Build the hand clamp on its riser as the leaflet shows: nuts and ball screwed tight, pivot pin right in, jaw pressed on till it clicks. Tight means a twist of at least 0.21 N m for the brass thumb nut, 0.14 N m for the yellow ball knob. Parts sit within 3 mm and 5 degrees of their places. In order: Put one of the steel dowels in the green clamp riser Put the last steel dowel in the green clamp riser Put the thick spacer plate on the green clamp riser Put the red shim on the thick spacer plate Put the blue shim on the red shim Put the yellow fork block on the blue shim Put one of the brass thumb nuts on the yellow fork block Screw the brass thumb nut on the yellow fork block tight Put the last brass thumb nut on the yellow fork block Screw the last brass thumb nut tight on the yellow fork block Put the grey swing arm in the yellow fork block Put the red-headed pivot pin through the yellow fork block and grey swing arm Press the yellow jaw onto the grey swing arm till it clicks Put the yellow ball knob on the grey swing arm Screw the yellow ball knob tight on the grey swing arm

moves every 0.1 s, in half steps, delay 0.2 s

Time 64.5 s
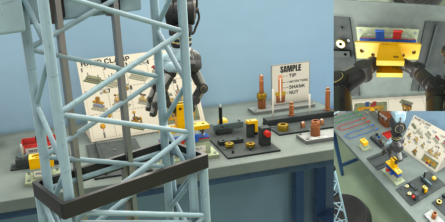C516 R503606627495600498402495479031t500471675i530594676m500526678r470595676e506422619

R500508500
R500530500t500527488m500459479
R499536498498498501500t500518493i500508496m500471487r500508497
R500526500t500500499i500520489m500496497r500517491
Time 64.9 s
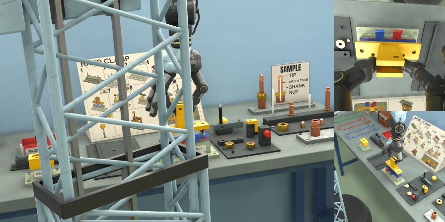C516 R503609627495600498402495479031t500471675i530594676m500526678r470595676e506425621

R501508497t500487500i500520488m500513500r500522487
Rt500484501i500516489m500516501r500516489
Rt500484501i500514489m500517501r500513490
Rt500492500m500508500r500505495
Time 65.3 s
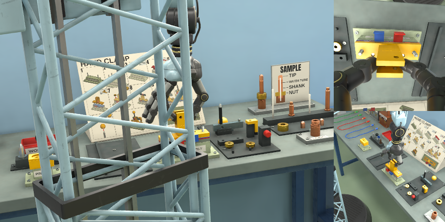C516 R503613627495600497403494478043t500466675i530613666m500532677r470614666e507429622

R500500500t500498500m500502500r500505496
R500488500m500499500r500505496
R498466501
R500448500m500499500r500504496
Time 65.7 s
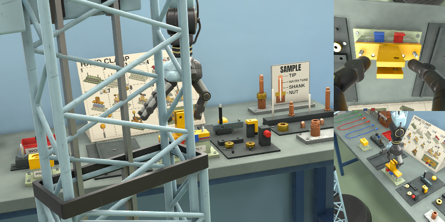C516 R503613627495600497403494478065t500455676i530624657m500543678r470619662e507428622

R501440497500502500500
R514452501500510500500t500503500m500497500
R536472508500524500500t500507500m500493500
R562498510500542500500t500510500m500490500
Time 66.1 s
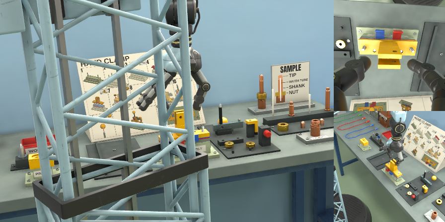C516 R504603627495600498402495479063t500456676i530624657m500542678r470621661e506418616

R586520512499560498500t500504500m500494499
R601534514499570498500t500513497i500495504m500481495r500501499e555540484
R609540516499574498500t500502500i500501500m500498500r500505496e552546488
R611540515499576498500t500503500m500498500r500505496e552548488
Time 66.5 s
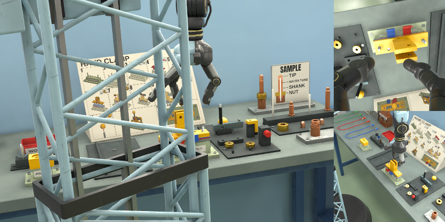C516 R517603629495600499401496512047t500463676i530624657m500533678r470620661e516422612

R611538512501578497500t500499501m500506502
R608540514501576497500
R603542514501572497500m500502501
R582554512501556497500
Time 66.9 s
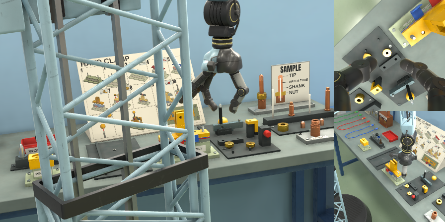C516 R540611632496600501421497561040t500467675i530625657m500530677r470624658e526432609

R549570507501532497500
R519578501502512499500
R504574500
R500554500
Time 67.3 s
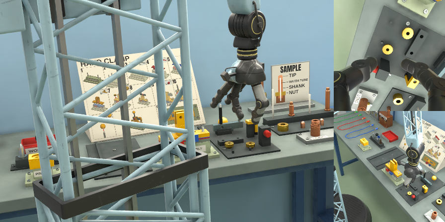C516 R554624635497600501446497584041t500467676i530625657m500531678r470624657e532446610

R498528501
hold
hold
hold
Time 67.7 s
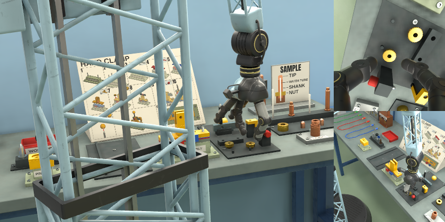C516 R554633635497600502446497584041t500467676i530625657m500531678r470624657e534453611

hold
R498518501
R497534499
R499544498
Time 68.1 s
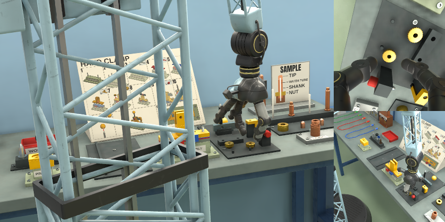C516 R554635635497600502446497584041t500467676i530625657m500531678r470624657e534454611

R501536502
R500522500
hold
Rt500501500m500498500
